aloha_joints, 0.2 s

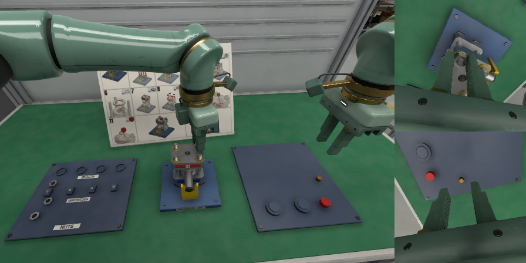R joints 125 59 -105 110 -113 111 -81, 469 -295 142, 0 0 -100, 100 8 0, 30. L joints 120 9 -105 86 -97 94 -27, 499 -4 115, -1 -3 -100, -94 -34 2, 18. Torso joints 258. Base. Camera 184 0 431, 75 0 -67, 0 -100 0
[2.097, 0.162, -1.836, 1.494, -1.696, 1.647, -0.470, 0.17, 2.190, 1.033, -1.837, 1.923, -1.967, 1.944, -1.421, 0.27, 0.258, 0.000, 0.000, 0.000]

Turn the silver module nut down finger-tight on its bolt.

[2.098, 0.163, -1.836, 1.495, -1.695, 1.648, -0.472, 0.00, 2.190, 1.034, -1.837, 1.924, -1.967, 1.944, -1.420, 0.27, 0.258, 0.000, 0.000, 0.000]
